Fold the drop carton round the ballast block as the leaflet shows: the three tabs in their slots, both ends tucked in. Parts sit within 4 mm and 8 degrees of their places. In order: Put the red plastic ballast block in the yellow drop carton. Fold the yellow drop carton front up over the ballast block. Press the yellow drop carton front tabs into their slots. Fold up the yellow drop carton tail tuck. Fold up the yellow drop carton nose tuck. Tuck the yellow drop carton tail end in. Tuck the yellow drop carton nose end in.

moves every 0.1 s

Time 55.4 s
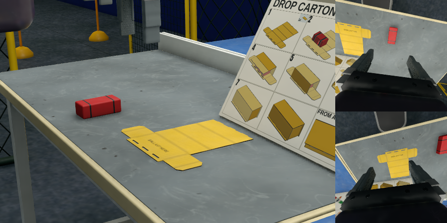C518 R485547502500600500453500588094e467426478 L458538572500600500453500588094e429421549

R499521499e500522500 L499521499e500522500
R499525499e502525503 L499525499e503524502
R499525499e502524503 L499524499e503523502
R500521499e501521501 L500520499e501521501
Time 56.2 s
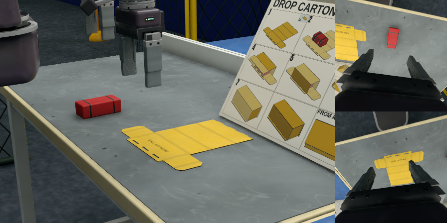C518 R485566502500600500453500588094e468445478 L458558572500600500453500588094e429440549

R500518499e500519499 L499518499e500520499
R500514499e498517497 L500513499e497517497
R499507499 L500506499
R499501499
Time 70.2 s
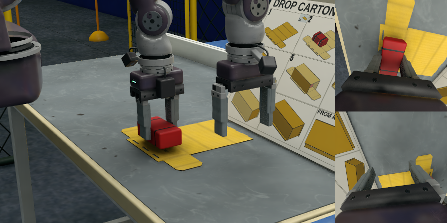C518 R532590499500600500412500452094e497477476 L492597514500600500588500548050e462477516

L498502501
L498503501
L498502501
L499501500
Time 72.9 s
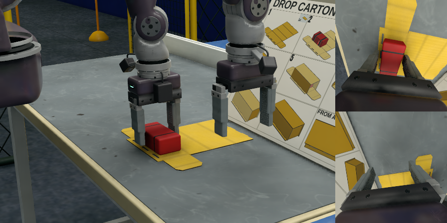C518 R532590498499600501412500452094e497477476 L490600516502600497588500548067e463478517

L490495517493501496500
L491496517493501496500
R498500504 L491497516492500496500
R498501508 L492498516490500495500
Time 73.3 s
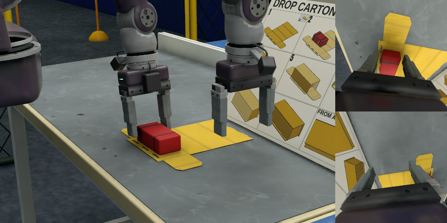C518 R532590500499600500412500452094e497477476 L486599523508599485588500548067e458477527

R497502513 L491498516489500495500
R495503518 L491497515489500494500
R494505522499500501500 L492498514489500494500
R494506523 L493498513490500495500
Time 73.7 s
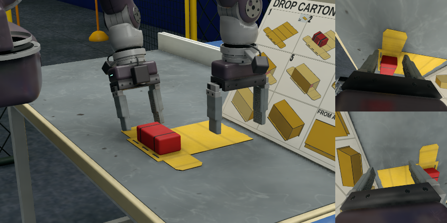C518 R530593508499600499412498452094e496480481 L483598530517594469588500548067e448480538

R494506522 L494498511491500496500
R495505520 L494498508493501496489
R495505519 L495499506495500496500
R495505518 L496501505496500497470
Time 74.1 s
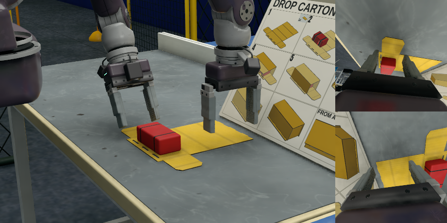C518 R528595517498600499412498452094e494485487 L481598533523589460588499548067e443482544

R493505518 L497502504497500498500
R493506518500500500500 L497503504497500499460
R493507518 L498503503
R493507518 L499502501499500499500
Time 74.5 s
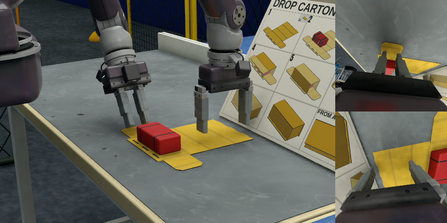C518 R525598526498600498412498452094e492490491 L480599535524587456588500548027e442485547

R494505515
R494504511
R495503508
R496502506
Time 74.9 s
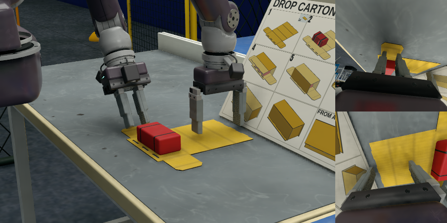C518 R523601530498600499412498452094e490494494 L480600535524587456588499548027e442486548

R498500503500500501500
hold
hold
R499499499
hold
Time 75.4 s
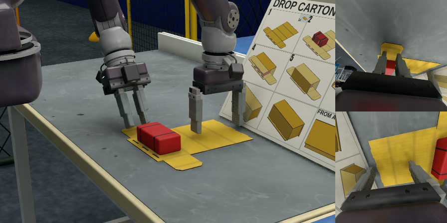C518 R522601531497600498412497452094e490495495 L480600535524587456588499548027e442486548

hold
hold
L499502500
L499505500
L499507499
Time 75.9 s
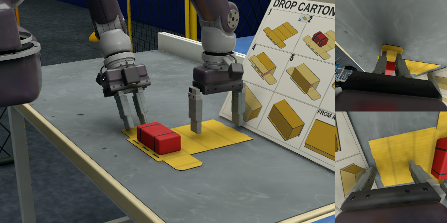C518 R522601531497600498412497452094e490495495 L480601535524587456588499548027e442487548

L500506499
L499506499
L499505499
L499504499
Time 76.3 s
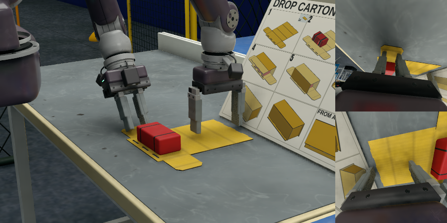C518 R522601531497600498412497452094e490495495 L480601535524586456588499548027e443488548

hold
L499503499
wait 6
R500500499
R500502500
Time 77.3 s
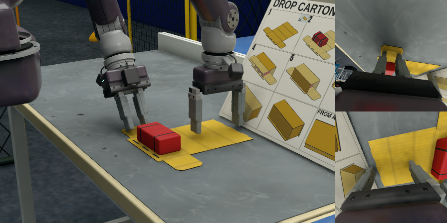C518 R522601531497600498412497452094e490495495 L480601535524586456588499548027e443487548

R500503500
R499503499
R499502499
hold
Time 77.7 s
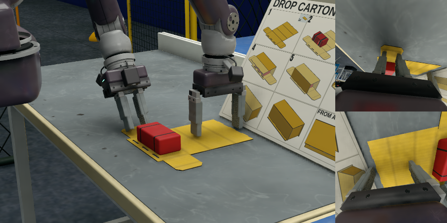C518 R522602531497600498412497452094e490496495 L480601535524586456588499548027e443487548

R500501500
R500501499
R500501499
R499501499
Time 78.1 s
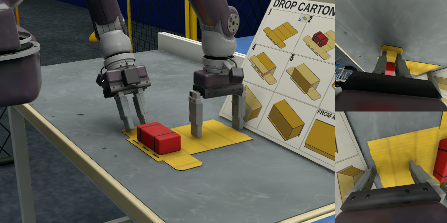C518 R523603531497600498412497452094e490497495 L480601535524586456588499548027e443487548

hold
R499501499
hold
R500499500
R499499499500500500500
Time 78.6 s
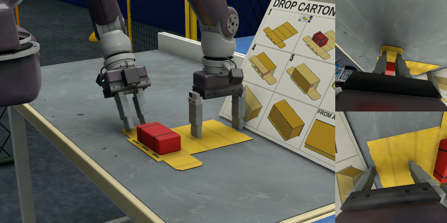C518 R522603531498600499412497452094e490497495 L480601535524586456588499548027e443487548

hold
hold
R500499500
hold
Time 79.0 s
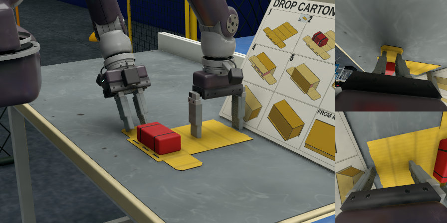C518 R522603531498600499412497452094e490497495 L480601535524586456588499548027e443487548

hold
R499500499
R498500499
hold
R498500499
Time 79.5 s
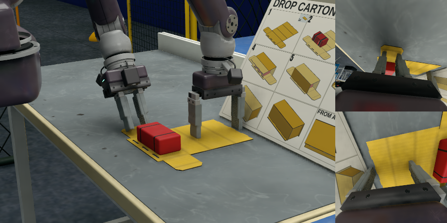C518 R522603531498600499412498452094e490497495 L480601535524586456588499548027e443487548

R498500498
R497500498
hold
R498500499
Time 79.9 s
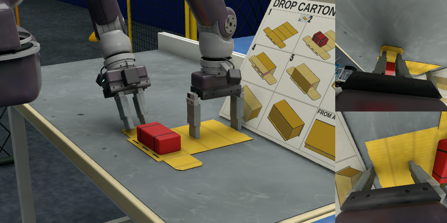C518 R521603530498600499412498452094e490496495 L480601535524586456588499548027e443487548

R498500499
R498499499
R498499499
hold
R498499499
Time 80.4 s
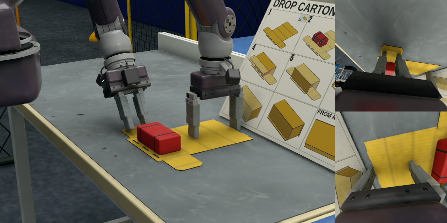C518 R521603530498600499412498452094e490496495 L480601535524586456588499548027e443487548

hold
R498500498
R499500499
hold
hold
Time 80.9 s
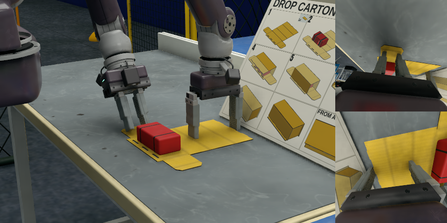C518 R521603530498600499412498452094e490496495 L480601535524586456588499548027e443487548

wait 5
R499499499
R499498499
R499498499
R499497499
R499497499
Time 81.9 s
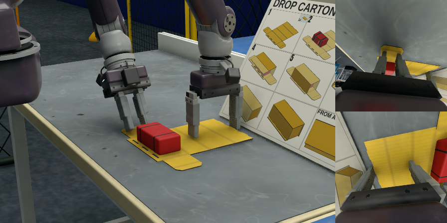C518 R521603530498600499412498452094e490495495 L480601535524586456588499547027e443487548

R499496499
R498495499
R498495499
R498495498
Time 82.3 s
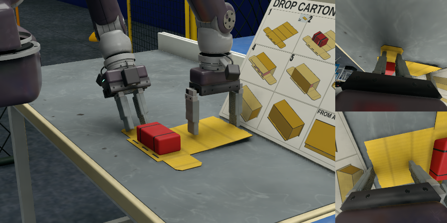C518 R521601530498600499412498452094e489493495 L480601535524586456588499547027e443487548

R498494498
R499493499
R499493500
R498493500
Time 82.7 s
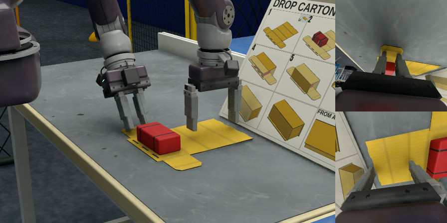C518 R520598530498600499412497452094e489491494 L480601535524586456588499547027e443487548

R498494499
R499496499
hold
hold
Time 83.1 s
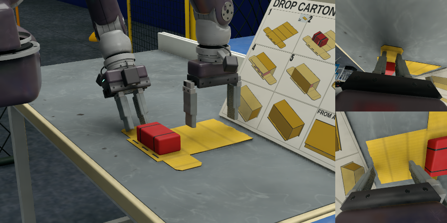C518 R520597530498600499412497452094e489490494 L480601535524586456588499547027e443487548

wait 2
R500500500
R502502500
R503504500
R503505500
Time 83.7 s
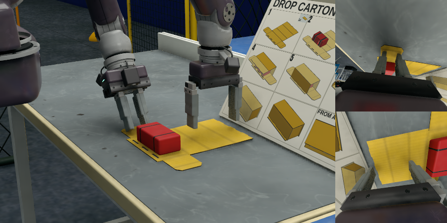C518 R521598530498600499412497452094e489491494 L480601535524586456588499547027e443487548

R502505500
R502504500
R502504500
R501504500
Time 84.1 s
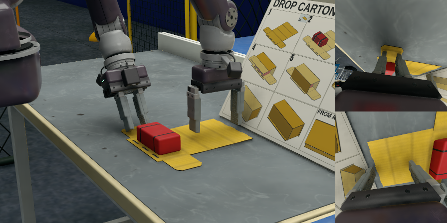C518 R522600530498600499412497452094e490494495 L480601535524586456588499547027e443487548

R500504500
R500504500
R500503500
R500502499
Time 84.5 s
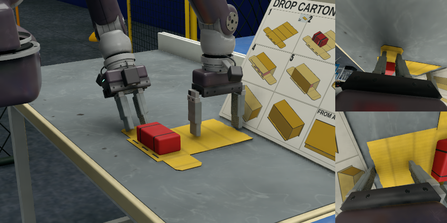C518 R522602530498600499412497452094e490495495 L480601535524586456588499547027e443487548

R500502499
hold
R499501500
hold
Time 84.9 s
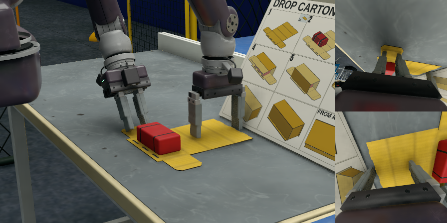C518 R522603530498600499412497452094e490496495 L480601535524586456588499548027e443487548

R498500499
hold
R498500499
R498500499
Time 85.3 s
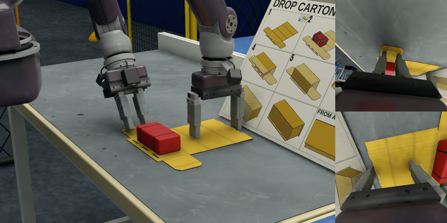C518 R522603530498600499412498452094e490496495 L480601535524586456588499548027e443487548

hold
R498499498
hold
R498500498
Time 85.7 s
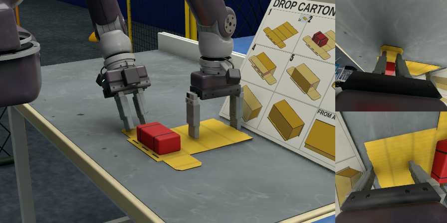C518 R521603530498600499412498452094e490495495 L480601535524586456588499548027e443487548

R497500498
R499499499500500500500
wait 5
R499500499
hold
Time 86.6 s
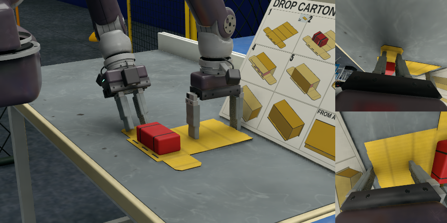C518 R521603530498600499412498452094e490495495 L480601535524586456588499547027e443487548

R499499499
R498498499
R498497499
R498497499
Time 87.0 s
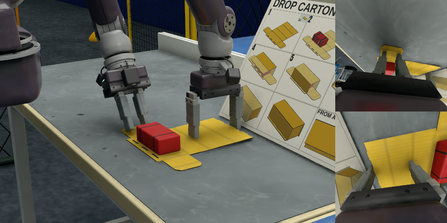C518 R521603530498600499412498452094e490495495 L480601535524586456588500547027e443487548

R498497498
R498496498
R498496499
R498496499
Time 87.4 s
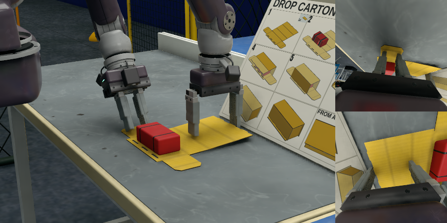C518 R521601529498600499412498452094e490493495 L480601535524586456588499547027e443487548

R498496499
R497496499
R497495498
R497495498
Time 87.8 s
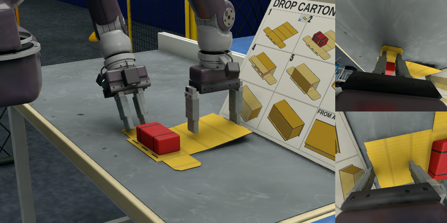C518 R521600529499600499412498452094e489492494 L480601535524586456588500547027e443487548

hold
R497499499
hold
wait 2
R497497498
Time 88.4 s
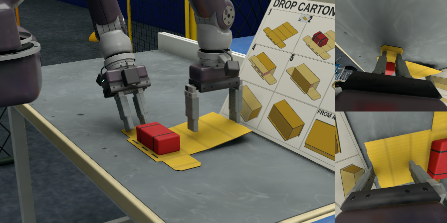C518 R521599529499600499412499452094e489491494 L480601535524587456588500547027e443487548

R496495498
R496493498
R496492498
R496491498
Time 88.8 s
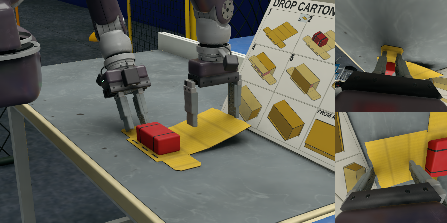C518 R520596529499600499412499452094e488488494 L480601535524586456588499547027e443487548

R495490498
R494489497
R494489497
R494490496
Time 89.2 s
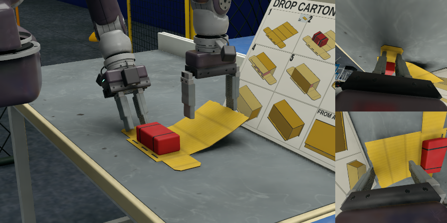C518 R519591528499600499412499452094e487484493 L480601535524586456588499547027e443487548

R494490496
R493490496
R493490496
R492490495
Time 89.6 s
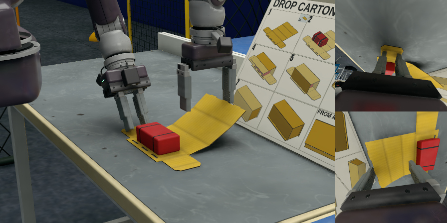C518 R517587527499600499412499452094e486479492 L480601535524586456588499547027e443487548

R492490495
R492491495
R492491495
R491491495
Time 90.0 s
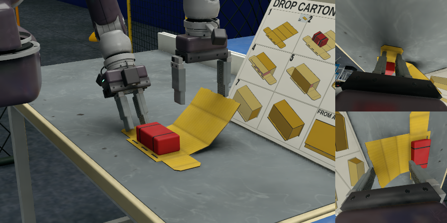C518 R514582525499600499412499452094e484474490 L480601535524586456588499547027e443487548

R491492496
R492493496
R493493496
R493494497
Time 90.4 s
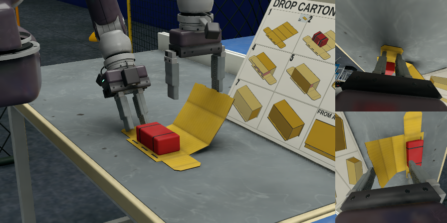C518 R511579524498600499412498452094e482471489 L480601535524586456588499547027e443487548

R494495497
hold
hold
R499499499
hold
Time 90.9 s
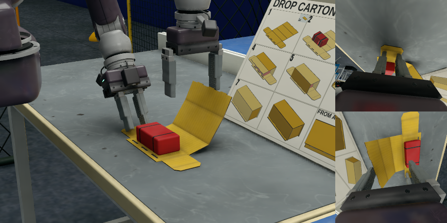C518 R510578523498600499412498452094e481469488 L480601535524586456588499547027e443487548

hold
hold
R501502500
R503504501
R503504501
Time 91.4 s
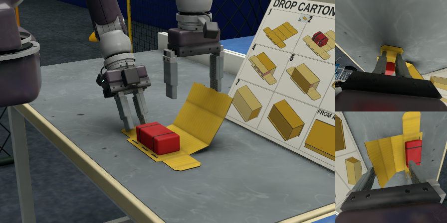C518 R510580524498600499412498452094e481470489 L480601535524586456588499547027e443487548

R503503501
R503504501
R503504501
R503504501
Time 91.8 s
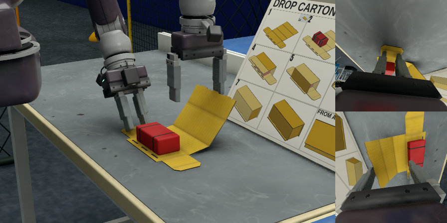C518 R512581525498600499412498452094e482472490 L480601535524586456588499547027e443487548

R502504501
R502504501
R502504502
R502503501
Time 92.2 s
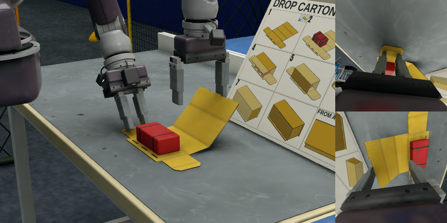C518 R513583525498600499412498452094e483474490 L480601535524586456588499547027e443487548

R501502500
hold
hold
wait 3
R502503500
